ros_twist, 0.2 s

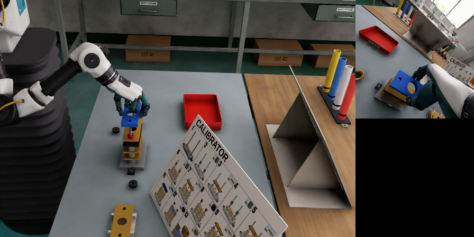R 450 -347 989, 0 0 -100, 99 -10 0, 46, tips 15 16 124, 24 77 125, 6 77 125, -10 43 56, -22 42 51. Base. Camera 498 -1347 1683, 8 81 -58, 100 -8 3

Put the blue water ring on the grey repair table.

twist: {linear: {x: -0.006, y: 0.000, z: 0.006}, angular: {x: 0.00, y: 0.00, z: 0.00}}
gripper: {position: 0.031}
thumb: {thumb_x: 0.000, thumb_y: 0.000, thumb_z: 0.000}
index: {index_x: 0.000, index_y: 0.000, index_z: 0.000}
middle: {middle_x: 0.000, middle_y: 0.000, middle_z: 0.000}
ring: {ring_x: 0.000, ring_y: 0.000, ring_z: 0.000}
little: {little_x: 0.000, little_y: 0.000, little_z: 0.000}
cmd_vel: {linear: {x: 0.000, y: 0.000}, angular: {z: 0.00}}
